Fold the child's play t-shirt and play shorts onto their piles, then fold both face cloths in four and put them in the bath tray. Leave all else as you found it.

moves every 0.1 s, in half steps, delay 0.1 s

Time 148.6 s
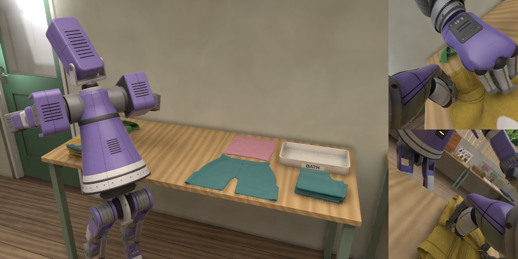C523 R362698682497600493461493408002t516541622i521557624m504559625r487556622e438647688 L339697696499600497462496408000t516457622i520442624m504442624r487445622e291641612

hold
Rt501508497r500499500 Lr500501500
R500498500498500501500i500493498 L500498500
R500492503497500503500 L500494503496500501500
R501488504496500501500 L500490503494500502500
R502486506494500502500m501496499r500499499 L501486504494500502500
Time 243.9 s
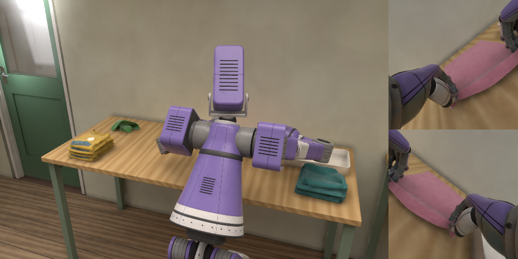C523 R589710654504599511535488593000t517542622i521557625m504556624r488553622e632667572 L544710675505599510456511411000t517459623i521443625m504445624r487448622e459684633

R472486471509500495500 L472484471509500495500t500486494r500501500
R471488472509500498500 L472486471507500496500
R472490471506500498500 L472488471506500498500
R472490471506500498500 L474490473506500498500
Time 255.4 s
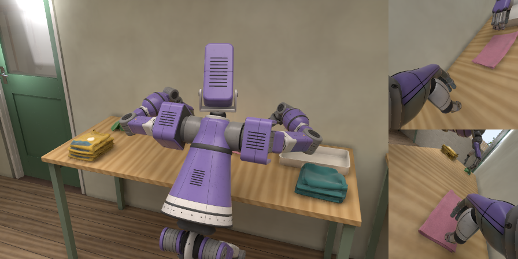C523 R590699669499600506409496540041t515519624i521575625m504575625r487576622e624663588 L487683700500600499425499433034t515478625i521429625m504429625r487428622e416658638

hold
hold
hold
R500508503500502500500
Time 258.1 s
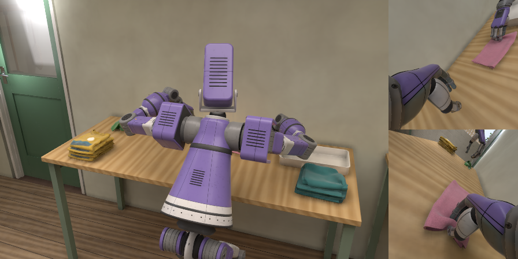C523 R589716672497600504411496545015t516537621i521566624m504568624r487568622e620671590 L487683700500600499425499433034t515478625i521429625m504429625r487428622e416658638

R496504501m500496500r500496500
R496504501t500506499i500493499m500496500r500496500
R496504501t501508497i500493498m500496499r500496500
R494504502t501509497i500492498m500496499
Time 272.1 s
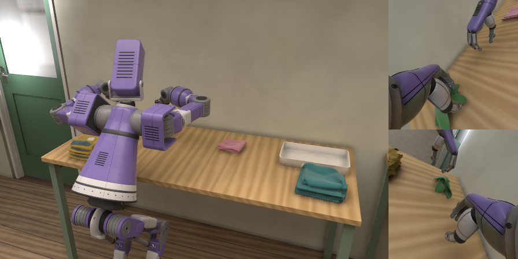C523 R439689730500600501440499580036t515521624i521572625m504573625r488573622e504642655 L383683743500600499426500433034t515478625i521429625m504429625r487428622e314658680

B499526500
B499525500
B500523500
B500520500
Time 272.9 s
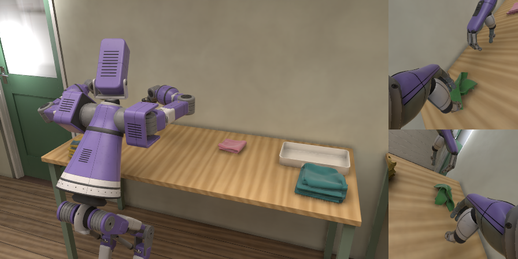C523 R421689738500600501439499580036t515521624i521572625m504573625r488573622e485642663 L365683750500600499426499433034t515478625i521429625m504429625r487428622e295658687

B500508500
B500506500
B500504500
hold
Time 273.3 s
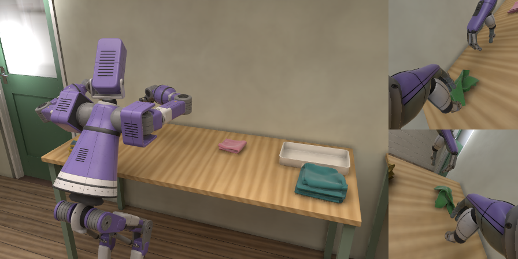C523 R417689739500600501439499580036t515521624i521572625m504573625r488573622e482642664 L361683752500600499426499433034t515478625i521429625m504429625r487428622e291658689

hold
hold
hold
hold
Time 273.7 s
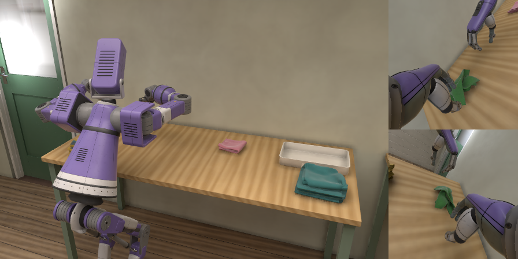C523 R417689740500600501439499580036t515521624i521572625m504573625r488573622e481642664 L361683752500600499426499433034t515478625i521429625m504429625r487428622e291658689

B500501500
B500506499
B500514499
B500522498
B500527498
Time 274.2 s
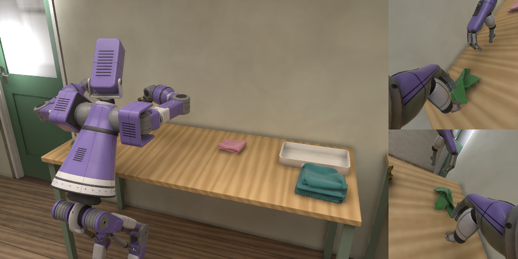C523 R414689741500600501440499580036t515521624i521572625m504573625r488573622e479642665 L358683753500600499426499433034t515478625i521429625m504429625r487428622e289658690

B500530497
B500530497
B500527498
B501521499
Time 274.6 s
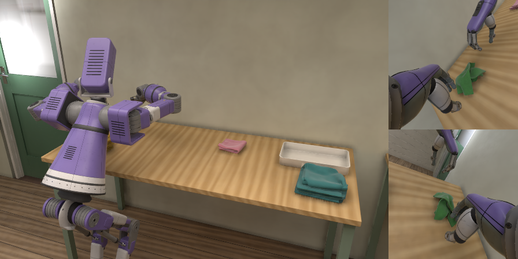C523 R403689746500600501440499580036t515521624i521572625m504573625r488573622e468642669 L347683759500600499425499433034t515478625i521429625m504429625r487428622e278658696

B501513499
B500505499
hold
hold
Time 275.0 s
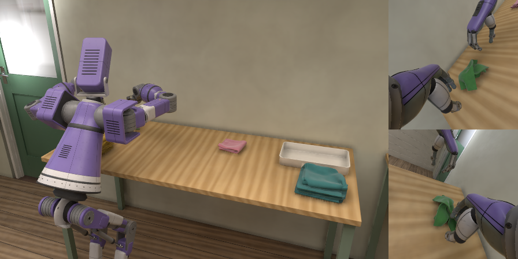C523 R399689748500600501440499580036t515521624i521572625m504573625r488573622e462642672 L343683761500600499425499434034t515478625i521429625m504429625r487428622e272658699

hold
hold
R501500507500506500500 L506502500500498500500
R505500515500512500500 L513504500502496499500t500498500r500501500
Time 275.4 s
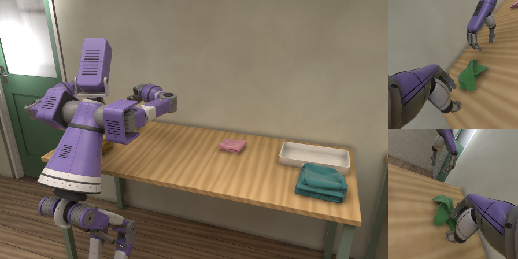C523 R399689748500600501441499581036t515521624i521572625m504573625r488573622e462642672 L343683761500600499425499433034t515478625i521429625m504429625r487428622e272658698

R507500520500516500500 L517508501502494499500t500499500i500501500
R507502523500518500500t500499500i500501500m500501500r500501500 L518512503502494499500i500499500
R505504524503520500500 L521512503502494499500i500501500m500501500
R507504526503522500500 L523512502503492497500t499499500i500499500m500500501
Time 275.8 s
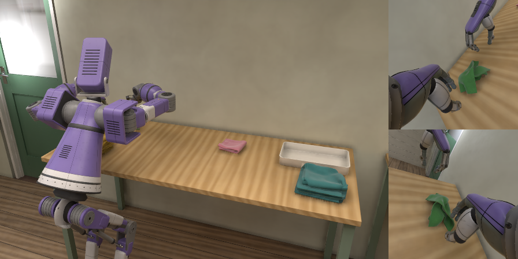C523 R400690752500600501451499587037t515521624i521573625m504573625r488573622e460642673 L347685761501600500428501430033t516477625i521429625m504429625r487429622e274660699

R507506526500524500500 L521514500503492497500t499500500i500501500m500501500
R508508528500526500500t500499500i500501500m500501500r500501500 L521516500502492499500t500499500i500502500m500501500r500501500
R509510529503528500500 L521518500502492499500i500502500
R511510528503528500500 L521520500503490497500m500501500
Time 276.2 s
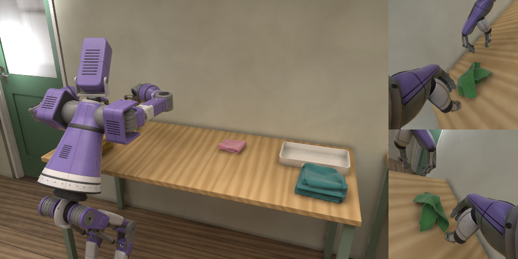C523 R402691759500600502469498595039t515520624i521574625m504574625r488574622e457642675 L352688761502600502433503426032t515476625i521430625m504430625r487429622e276662701

R509512526500528500500 L521522500503490497500
R507514526500528500500r500501500e473496515 L518520500502492499500t500499500r500501500
R507518526500526500500 L517520498502492499500m500501500
R507520523502526499500t500499500i500501500m500501500 L516520497502492499500
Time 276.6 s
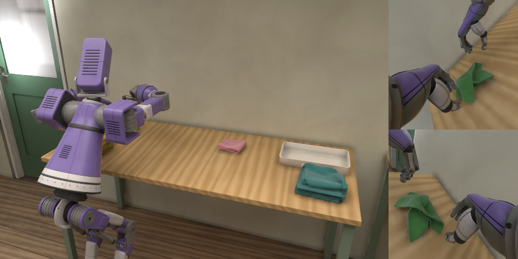C523 R404694765500600502490498599040t515519624i521574625m504574626r488575622e452642678 L356693762503600504438505422030t515476625i521431625m504430625r487430622e278666702

R507524520502526499500 L514522498502494499500
R505526522500522500500 L513522500502494499500t500499500
R504526520500520500500 L513520500502494499500i500501500
R503526516502518499500 L511518498500494500500
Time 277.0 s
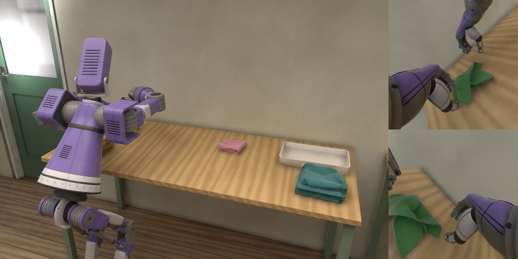C523 R405699769500600502508498600041t515519624i521575625m504575626r488575622e446644681 L359697761504600505442506418029t515475625i521431625m504431625r487431622e280669702

R503522513502516499500 L509516498500496500500
R502520511500514500500 L507514499500496500500
R502512506500508500500
L501502502
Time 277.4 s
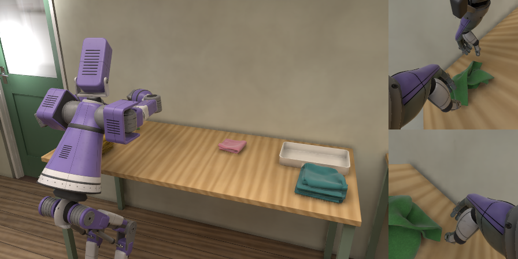C523 R406704772500600502520498598041t515519624i521575625m504575626r488575622e440647682 L361700761504600505445506417028t515475625i521431625m504431625r487431622e282671702

hold
hold
R498504501 L501506502
R498510501 L505514503
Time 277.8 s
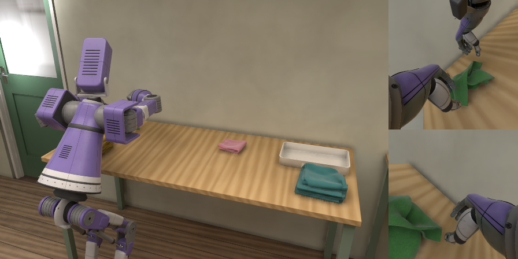C523 R406704772501600502520498598041t515519624i521575625m504575626r488575622e440647683 L361701761504600505445506417028t515475625i521431625m504431625r487431622e282672702

R497514503 L507518505
R497514503t500501500m500499500r500499500 L507520508498500501500
R494516502i500499500 L508524506
R494520502e490522501 L508524506
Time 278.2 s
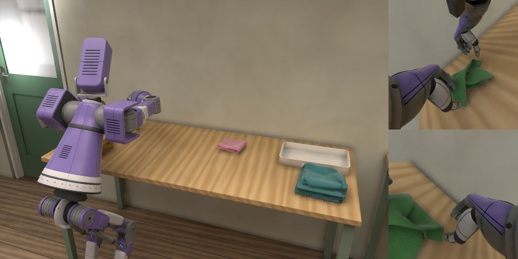C523 R405707773501600502520498598041t515519624i521575625m504575626r488575622e439649683 L363705762503600504445505417028t515475625i521431625m504431625r487431622e284673702

R493520501e490526501 L505526503
R496520501e492522499 L505526503
R497522503 L503528503
R496522501 L501526504
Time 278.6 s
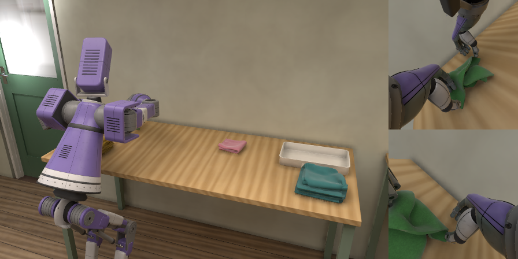C523 R404712773501600502520498598040t515520624i521574625m504574626r488575622e437653683 L364711763503600504445505417028t515474625i521431625m504431625r487431622e285676702

R497518500 L501524504
R498516501 L501522502
R498514501 L501520502
R498512501 L501518502
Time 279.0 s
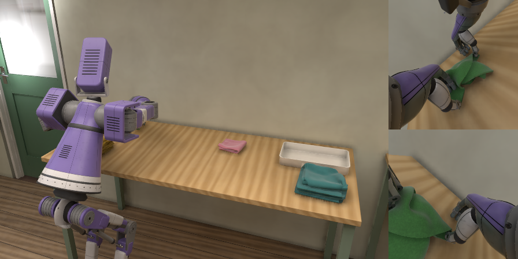C523 R403716773501600502520498598040t515520624i521574625m504574626r488575622e435656683 L364715764504600504445506417028t515475625i521432625m504431625r487431622e286678701

R500508500t500499500 L500514500498500501500
L500512500
Rt501499500 Lt500501500
hold
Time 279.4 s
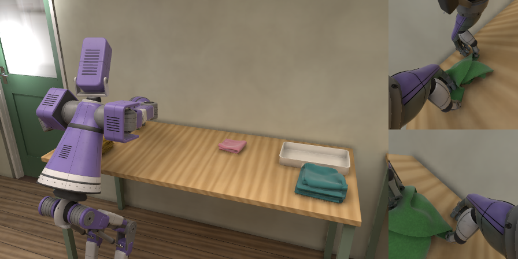C523 R403716773501600502520498598039t514520624i521574625m504574626r488575622e435656683 L364716764504600505445506416028t515475624i521432625m504432625r487431622e286678701

Rt501498501
Li501499501
Rt501500501i500498500m500498500r500498500 Lt500499500i500500501m500500501r500502500
R498506501500492500500t501504500r500494500 L500512500t500492498i500503499m500501500r500506500
R497506500500482500500t501502500m500498500r500498500 L501512502t501484496i500507498m500503499
R497506500500478500500t501503499r500496500 Lt502479494i500510497m500505499
R496506498500476500500t501509498i500496499m500497499r500497500 L500510503r500502500
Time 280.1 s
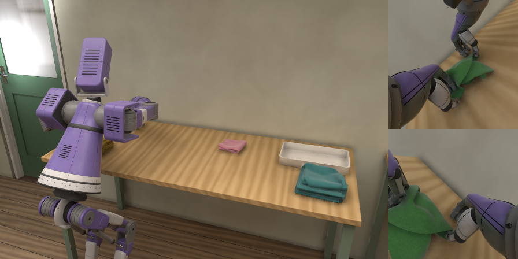C523 R403716773500600502511498599036t515522624i521572625m504572625r488571622e436657682 L365716765504600505445506417014t516465622i521437624m504434624r487436622e287678701

R496506498500476500500t500504500i500496500m500496500r500498500 L500510503i500506498m500504500r500502500
R496506498502476499500t500503500i500499500m500498500r500498500 L501510502m500503500r500502500
R496504498500478500500t500498501m500499500 L501510502t500494498r500502500
R496506498500480500500t500502501i500497501m500495500r500497500 L501510502i499506498m500503500r500502500
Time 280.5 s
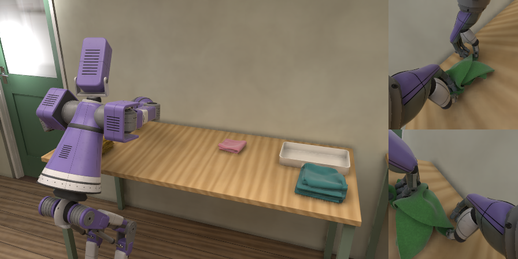C523 R402716772501600502493498600028t515526624i521570625m504569625r488568622e438657682 L365716765504600505445506417003t516457620i521440623m504438623r487439622e287679702

R497506497500486500500 L500508503
R500506497t500503500i500496500m500495500r500496500 L500508503t501494498i499506499r500501500
R503506497t501501500i500497499m500499500r500495500 L500510503t501493498i500507499r500501500
Rt501506499i500495499m500498500r500495500 L500510503m500502501
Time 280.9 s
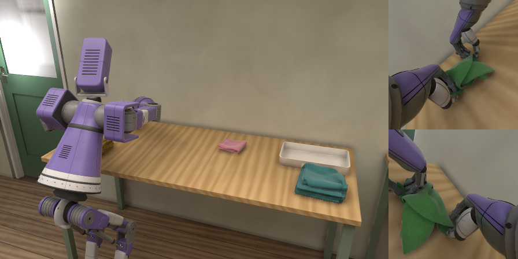C523 R401716772500600502485498599021t514529624i521566626m504564625r488564622e439658681 L365716766504600505445506417002t516458620i520440624m504440623r487441621e288679702

R502506499t500500501i500498500m500498500r500498500 L501510504t501492498i500507498r500501500
R500506497t500503500i500496500m500495500r500497500 Lt501491497i500507498m500503501r500502500
R502506499t500503500i500496500 L503510503t501490496i500508497
R502506499t500503500m500495500r500496500 Lm500503500r500502500
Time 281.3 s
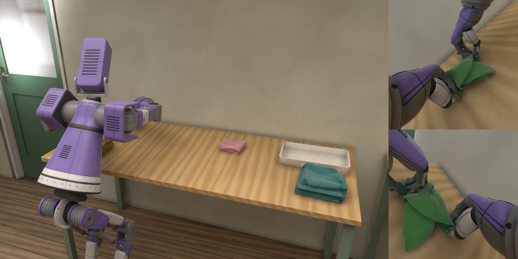C523 R401716771500600502485498599014t515532624i521562625m504561625r488560622e440658681 L366716766504600505445506417002t516458621i521441624m504442623r487442621e288679702

R502506499t500503500i500496500 L500510503t501489496
R502506499t500503500i500496500m500495500r500496500 Li499508497
R502506499t500504500i500496500m500495500r500495500
R502506499t500504500i500496500m500495500r500495500
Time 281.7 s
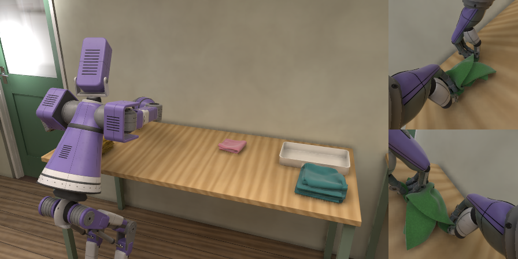C523 R401716771500600502485498599006t515535624i521557625m504555625r488556622e441658681 L366716767504600505445506417001t516458621i521441624m504442623r487444621e289679702

Rt500504500i500495500m500495500r500495500 Li500509497
Rt501505500i500495500m500495500r500495500
Rt501506500i500494500m500495500r500495500 Lr500501500
Rt501502499i500493498
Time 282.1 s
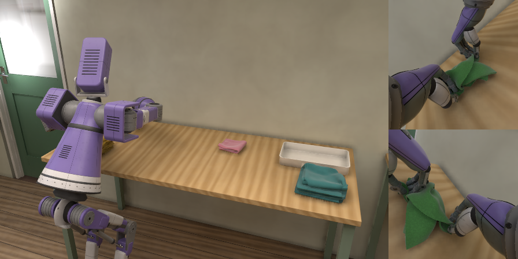C523 R401716770500600502485498599001t514536625i522554626m504551626r487549622e441658680 L366716767504600505445506417001t516458622i521441625m504442623r487444621e289679702

Rt501506498i499495498m500497498 L500510500
Rt501515496i499491497m501494497
Rt502523493i498488496m501493496
Rt503526491i498486495m501491496
Rt503525490i498485494 Lt501488496
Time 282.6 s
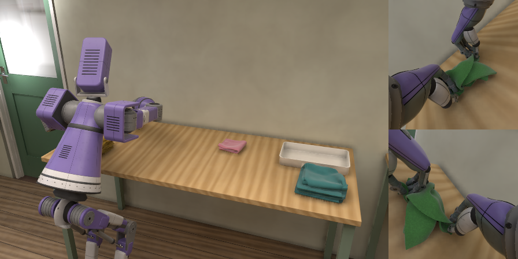C523 R401716770500600502485498599000t514537625i522553626m504550627r488547622e441658680 L366716766504600505445506417001t516458622i521442625m504442624r487444621e289679702

Rt503525490
Ri499485494
R503502500 L500504500m500503499r500501500
R503494500 L500496500
R503486500 L500488500i499510496m500504499
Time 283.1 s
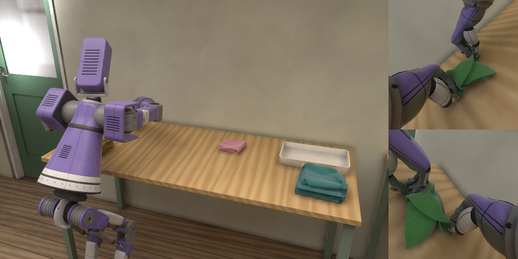C523 R401715770500600502485498599000t514538625i520553626m503549627r488547622e441658680 L366716766503600504445505417001t516458622i521441625m504442624r487444622e289679703

R503476500e507482502 L498478501
R500472500e507478502 L498472501t501488495
R499470498 L497472500
R500476497 L497476500
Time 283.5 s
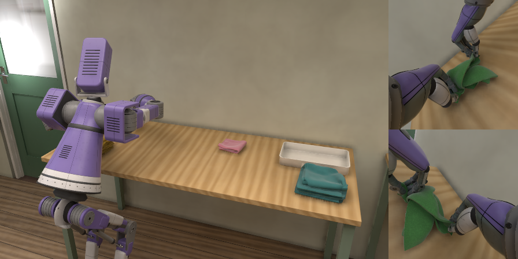C523 R402710770500600502485498599000t514538625i520553626m503549627r488547622e443655681 L366711766503600504445505416001t516458622i521441625m504441625r487445622e289677704

R502480499 L499480498e495484504
R502490499 L499488498e497488503
hold
L500500500
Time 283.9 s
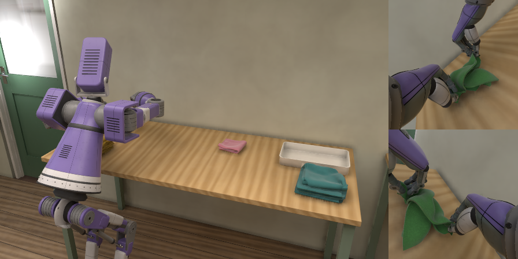C523 R402707770500600502485498599000t514538625i520553626m503549627r488547622e444652681 L365707766503600504445505416001t516458622i521441625m504441625r487445622e288675704

R500500500
hold
R500496497 L500498500
R505488493501502502500 L500490500
R506480489501506502500 L502480499
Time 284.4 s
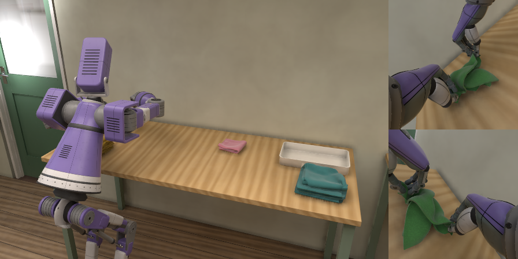C523 R402706770500600502485498599000t514538625i520553626m503549627r488547622e444652680 L365707766503600504445505416001t516458622i521441625m504441625r487445622e288675704

R507474486500508503500 L503472500499500498500
R508470485500508503500 L503468500
R510464484500506503500 L506464500499500498500
R510464481500508503500 L507464499497500497500
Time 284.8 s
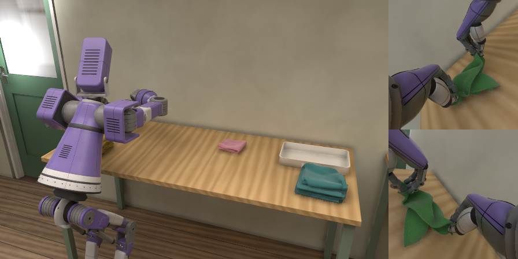C523 R404700767499600503491497600000t514538625i520553626m503549627r488547622e449650679 L366701766504600503445505416001t516458622i521441625m504441625r487445622e289673706

R511462482500508503500 L507462499
R514460483500508503500 L507460499499500498500
R516458481500510503500 L509458498499500498500
R517454480500510503500e525470486 L509456498497500497500
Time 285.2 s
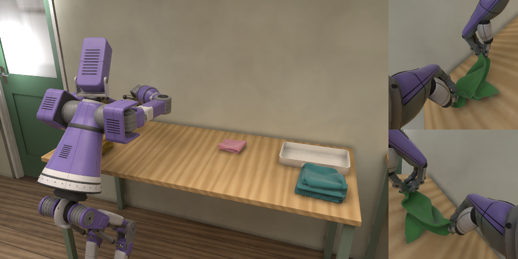C523 R406691762496600503498497600000t514538625i520553626m503549627r488547622e454646676 L367692766506600502445505416001t516458622i521441625m504441625r487445622e290671708

R517454477500508503500 L509454495
R518454474500510503500 L510452494497500497500
R520452475500510503500 L512450495
R520452475500508503500 L512452495499500498500
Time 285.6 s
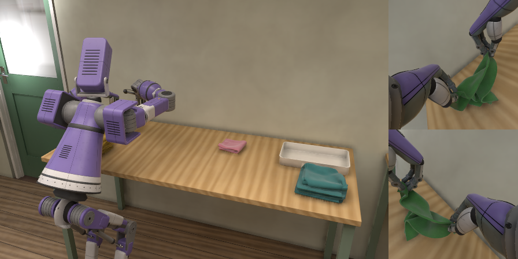C523 R410681757494600504505496600000t514538625i520553626m503549627r488547622e460640673 L370682765508600500445505416001t516458622i521441625m504441625r487445622e293668711

R520452475501508504500 L515452495499500496500
R522452476501508504500 L516452494499498496500
R523454475500508503500 L516452494497498497500
R522454476501508502500e518472482 L518454493499498498500
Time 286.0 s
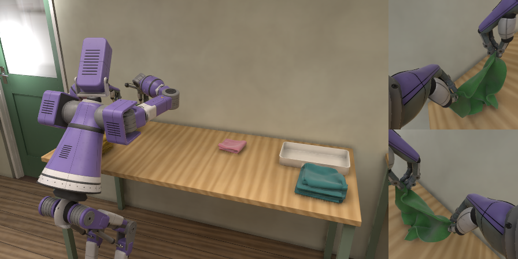C523 R415670752492600506511495599000t514538625i520553626m503549627r488547622e466636669 L373671764510599499446505416001t516458622i521441625m504441625r487445622e297664714

R521456479500508503500e517472480 L518458493499498498500e513490510
R523458480500508503500 L518460493497498497500e516476513
R520460480500506503500 L518460493499496498500e520474514
R520460480501506502500 L518460493499496498500
